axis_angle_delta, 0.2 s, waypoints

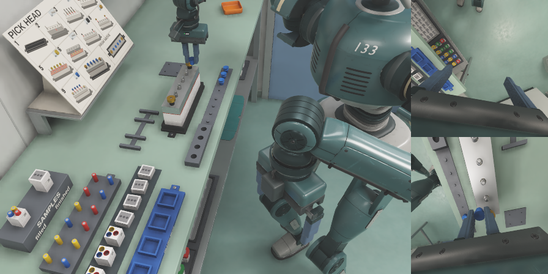R 282 -455 145, -1 0 -100, 71 -70 0, 20. L 466 229 265, 0 0 -100, 0 100 0, 110. Base. Camera 745 491 822, -33 -63 -70, -86 51 -6

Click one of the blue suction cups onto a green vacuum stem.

right position: 2.2 -0.6 0.5; rotation: 0.24 -0.96 0.17 0.5; gripper: 0.9
left position: 0.0 0.0 -0.1; rotation: 0.02 1.00 0.01 0.1
base: 0.0 0.0 0.0
